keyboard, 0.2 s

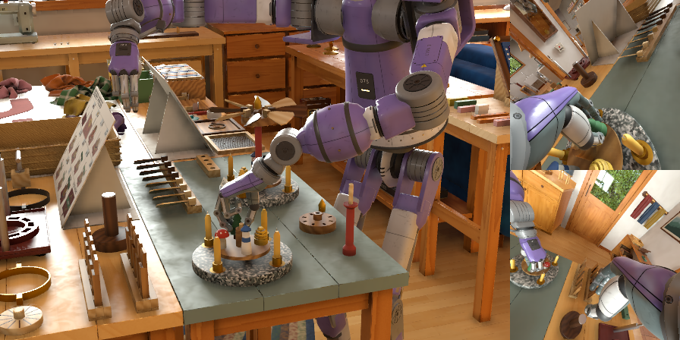R -281 373 1570, 0 100 0, 5 0 -100, 27, tips 15 26 125, 23 68 125, 6 68 125, -10 40 66. L -49 626 1465, -6 100 -3, 98 5 -21, 17, tips 15 -30 124, 24 -61 126, 6 -62 125, -10 -43 55. Base. Camera 701, -1 32 95, 100 2 0

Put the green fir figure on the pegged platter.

L> x15 thumb 0 2 1 index 0 -1 1
